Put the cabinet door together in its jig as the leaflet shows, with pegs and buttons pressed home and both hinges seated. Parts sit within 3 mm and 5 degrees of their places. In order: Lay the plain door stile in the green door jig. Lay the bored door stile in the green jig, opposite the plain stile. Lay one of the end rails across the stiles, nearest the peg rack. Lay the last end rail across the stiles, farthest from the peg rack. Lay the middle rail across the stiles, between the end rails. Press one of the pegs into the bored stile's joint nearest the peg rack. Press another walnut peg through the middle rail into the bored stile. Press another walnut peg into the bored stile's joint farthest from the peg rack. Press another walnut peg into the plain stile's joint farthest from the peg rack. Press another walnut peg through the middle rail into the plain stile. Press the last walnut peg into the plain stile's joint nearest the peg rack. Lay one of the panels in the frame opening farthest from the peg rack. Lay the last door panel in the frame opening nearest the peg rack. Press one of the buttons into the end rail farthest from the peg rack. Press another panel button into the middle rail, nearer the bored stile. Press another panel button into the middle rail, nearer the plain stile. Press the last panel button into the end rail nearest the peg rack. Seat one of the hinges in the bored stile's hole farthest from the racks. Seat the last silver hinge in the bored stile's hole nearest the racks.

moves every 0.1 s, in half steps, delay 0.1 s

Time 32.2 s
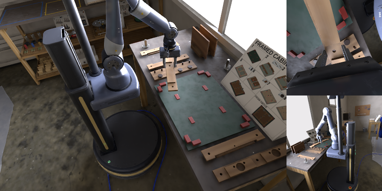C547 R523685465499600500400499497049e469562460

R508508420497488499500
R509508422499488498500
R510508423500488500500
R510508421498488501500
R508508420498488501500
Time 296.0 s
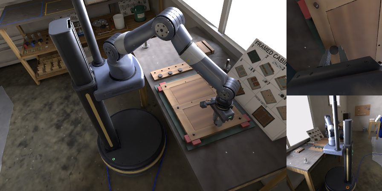C547 R571698378500600500469500595028e516587417

R501504502
R501504502
R498504501
R497504499
R497504499
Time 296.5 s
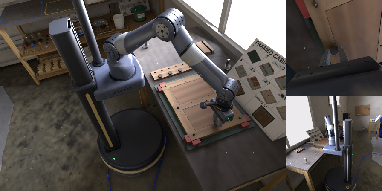C547 R571699378500600500469500595028e517588416

R500504500
R499504503
R499504503
R498506501
R500504500
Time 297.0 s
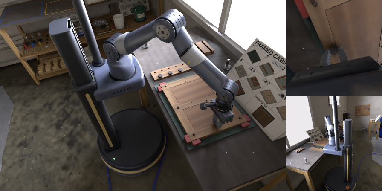C547 R571701378500600500469500595028e517589416

R500502500
R498502501
R498504501
R500504500
R500504500
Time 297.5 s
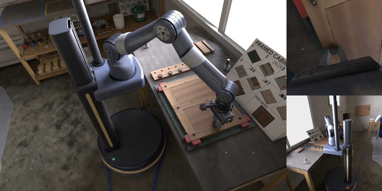C547 R571702378500600500469500595028e518590416

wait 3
R500506500
R500510500
R500512500
R500514500
hold
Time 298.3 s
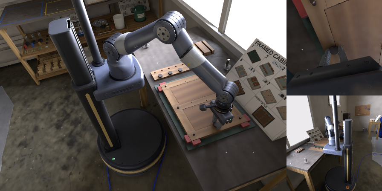C547 R571702378500600500469500595028e518590415

R500516500
hold
hold
R500514500
hold
hold
R500504500
R500506500
hold
R500504500
R500502500
R498500501
hold
hold
R498498501
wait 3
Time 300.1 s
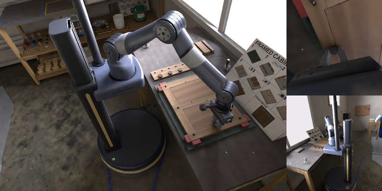C547 R571702378500600500469500595028e518590416

hold
hold
hold
hold
hold
hold
hold
R498496501
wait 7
R500498500500500500518
hold
hold
hold
hold
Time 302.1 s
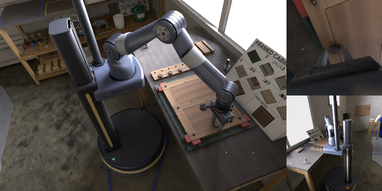C547 R571702378500600500469500595046e518590416

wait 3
R498490501
R497478502
R497464506
R494458517
R488468544
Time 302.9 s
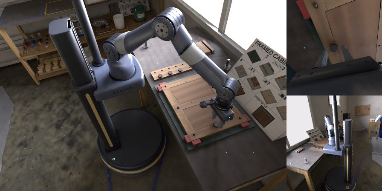C547 R570695380500600500469500595046e516585418

R481482573
R478492588
R477496593
R476498592
R474498593
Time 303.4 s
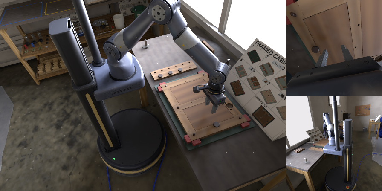C547 R564693404500600500469500595046e513574430

R474500593
R476502592
R477500589501500502500
R475500590
R475500590
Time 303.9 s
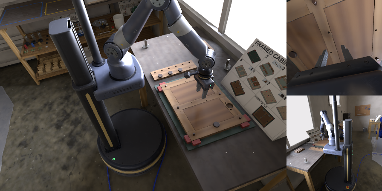C547 R558694429500600500470500595046e511567442

R477500589
R476498587
R474496588
R472498589
R471500587
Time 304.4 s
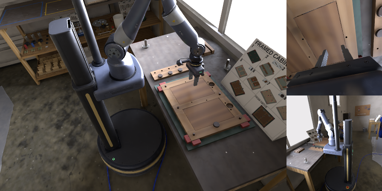C547 R551694453500600499470500595046e509563456

R474500588
R475498585
R476500587
R473504586
R476514584
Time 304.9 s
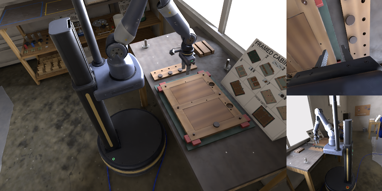C547 R545694477500600499470500595046e506561469

R479524576
R484532557
R487530535
R494518517
hold
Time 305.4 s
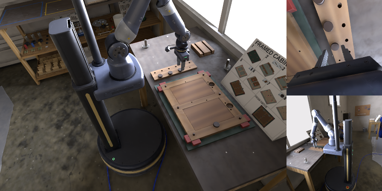C547 R542701488499600500469500595046e510565479

hold
hold
hold
hold
R500500496
hold
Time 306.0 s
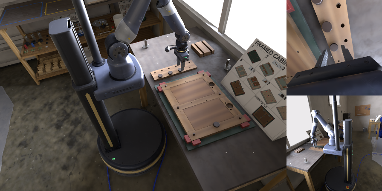C547 R542701488500600500470500595046e510565479

R499500498
hold
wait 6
R499502498
R499506498
R500512500
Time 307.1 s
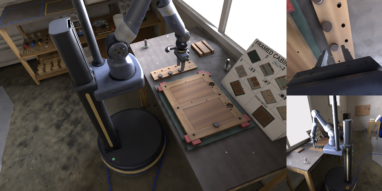C547 R542702488499600500469500595046e510565479

R498514501
R498514501499500498500
R498512501
R499510498
R499508498
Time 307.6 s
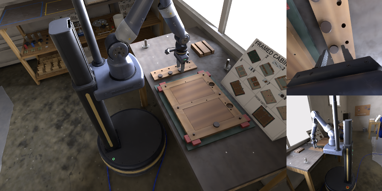C547 R542706488500600499469501595046e513568480

hold
hold
hold
R499498498502500499460
R499498498502500499460
R499500498500500500460
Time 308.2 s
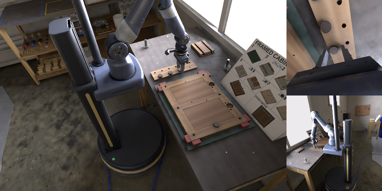C547 R542706488501600500470500595031e513568480

hold
hold
hold
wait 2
R497492499
R497482499
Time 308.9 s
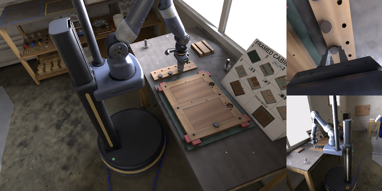C547 R542705488500600500469500595028e513568480

R499472498
R501462497
R501456493
R505454484
R514462460
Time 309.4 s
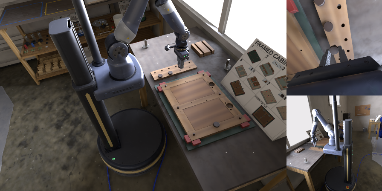C547 R543694486501600500469500595028e505561476

R526474435
R530488419
R532496413
R532500413
R535500411
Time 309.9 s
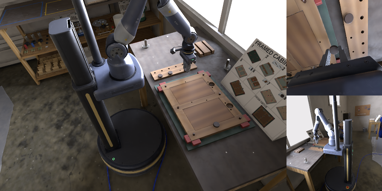C547 R550692466500600500469500595028e507561464

R533500412
R532500413
R533498412
R534498414
R535498411
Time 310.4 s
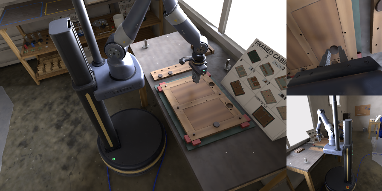C547 R560692442500600500469500595028e511565451

R533500415
R531508416
R528518420
R523524439
R515524462
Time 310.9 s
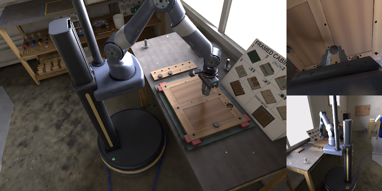C547 R568696420500600500469500595028e516572439

R506514483
hold
hold
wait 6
R498498501
hold
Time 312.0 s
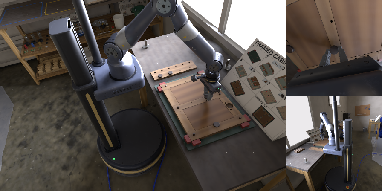C547 R568697419500600500469500595028e517574438

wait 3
R498500501
R499502498
R499504498
R498504497
R496506497
R497506499
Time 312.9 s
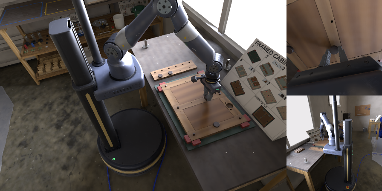C547 R568699418500600500469500595028e518575437

R500504500
R500504500
R500504500
R500504500
R500504500
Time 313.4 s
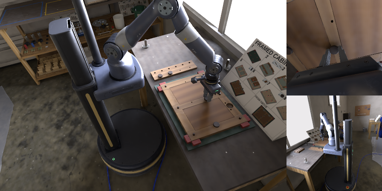C547 R568700418500600500469500595028e518576437

R498506501
R498506501
R498504501
R498504501
R498504501501500502500
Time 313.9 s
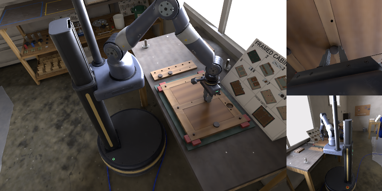C547 R568702418500600500469500595028e519577437

R498504501
R497504499
R497506499
hold
R500500500500500500500
R498500501
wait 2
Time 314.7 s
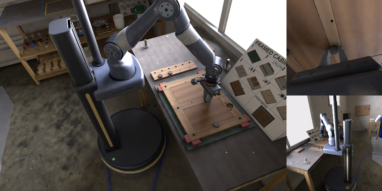C547 R568702418500600500469500595028e519577437

hold
hold
hold
R498504501
R498508501
R498512501
hold
hold
R498514501
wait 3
R498512501
hold
hold
R498504501
R498506501
R497504502
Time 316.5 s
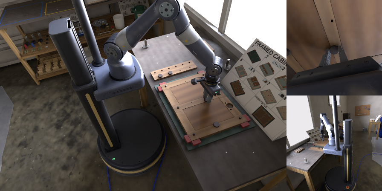C547 R568702418500600500469500595028e520577437

R498502501
R498500501
R498498501
hold
hold
R498496501
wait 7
R498498501500502500518
hold
R498498501500500500500
hold
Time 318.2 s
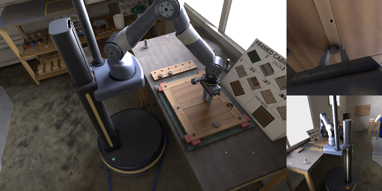C547 R568702418500600500470500595042e519577437

hold
hold
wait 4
R499490498
R498480501
R496466505
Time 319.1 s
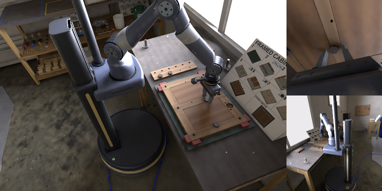C547 R568700418500600500470500595046e518576437

R490460515
R476466534
R462480556
R453492568
R449500572
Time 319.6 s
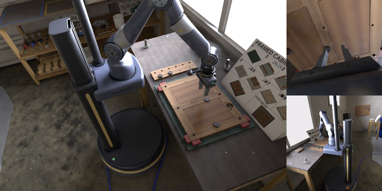C547 R561693429500600500470500595046e512567444

R447502573
R450502574
R452502573
R452502573
R452502570
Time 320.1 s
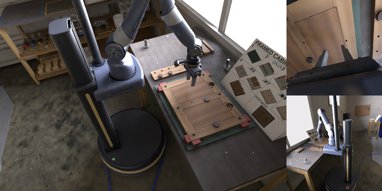C547 R548694449500600500470500595046e507562455

R451502571
R451502571
R450500570
R448498571
R450500570
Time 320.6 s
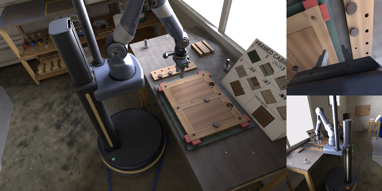C547 R533695471500600499470501595046e502558466

R454514569
R461528561
R471530546
R481524527
R490512510
